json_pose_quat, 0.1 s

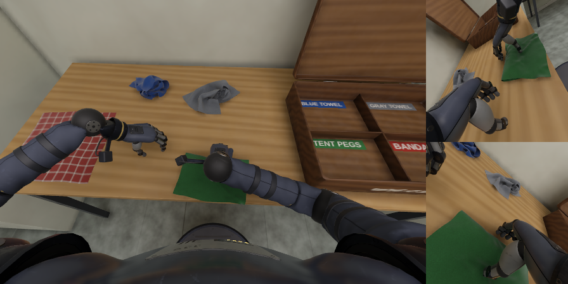R 396 -10 24, -3 0 -100, 99 -13 -3, 80, tips 15 -1 124, 21 94 126, 4 94 125, -13 95 122, -27 94 107. L 425 216 72, 0 0 -100, -38 92 0, 51, tips 15 -14 124, 21 -80 125, 4 -80 125, -12 -80 122, -28 -82 109. Base. Head 0 58. Camera 119 0 621, 53 0 -85, 0 -100 0
{"right": {"position": [0.396, -0.010, 0.024], "rotation": [0.010, -0.752, -0.659, 0.009], "gripper": 0.080, "thumb": [0.015, -0.001, 0.124], "index": [0.021, 0.094, 0.126], "middle": [0.004, 0.094, 0.125], "ring": [-0.013, 0.095, 0.122], "little": [-0.027, 0.094, 0.107]}, "left": {"position": [0.425, 0.216, 0.072], "rotation": [0.002, 0.196, -0.981, 0.000], "gripper": 0.051, "thumb": [0.015, -0.014, 0.124], "index": [0.021, -0.080, 0.125], "middle": [0.004, -0.080, 0.125], "ring": [-0.012, -0.080, 0.122], "little": [-0.028, -0.082, 0.109]}, "base": [0.000, 0.000, 0.000], "head": [0.000, 1.011]}

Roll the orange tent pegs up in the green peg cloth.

{"right": {"position": [0.396, -0.010, 0.019], "index": [0.021, 0.094, 0.125], "middle": [0.004, 0.095, 0.125], "little": [-0.027, 0.096, 0.107]}, "left": {"gripper": 0.050, "index": [0.021, -0.079, 0.125]}, "base": [0.000, 0.000, -0.001], "head": [-0.001, 1.011]}
